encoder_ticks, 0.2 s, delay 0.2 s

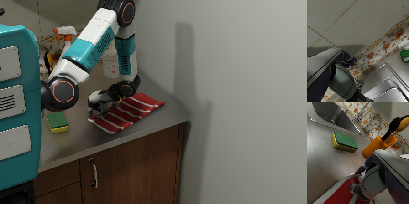R joints -31 132 -47 116 74 50 8, 315 -431 26, 15 12 -98, 77 61 19, 6, tips 15 30 122, 15 66 123, 6 36 87, -9 31 79, -18 32 70. L joints 114 9 -87 87 72 -89 78, 563 -97 309, 0 0 -100, -100 0 0, 93, tips 15 10 122, 21 -103 119, 4 -105 123, -13 -106 119, -28 -102 98. Torso joints 350. Camera -1085 204 1086, 70 -46 -54, -53 -85 3
1700,3549,1512,3370,2886,2622,2140,6,15,30,122,15,66,123,6,36,87,-9,31,79,-18,32,70,3342,2153,1056,3042,2866,1036,2934,93,15,10,122,21,-103,119,4,-105,123,-13,-106,119,-28,-102,98,350

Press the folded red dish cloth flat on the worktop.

1724,3511,1516,3362,2876,2665,2133,13,15,24,122,15,71,123,6,36,87,-9,32,77,-18,32,71,3342,2154,1056,3042,2866,1036,2934,93,15,10,122,21,-103,119,4,-105,123,-13,-106,119,-28,-102,98,350
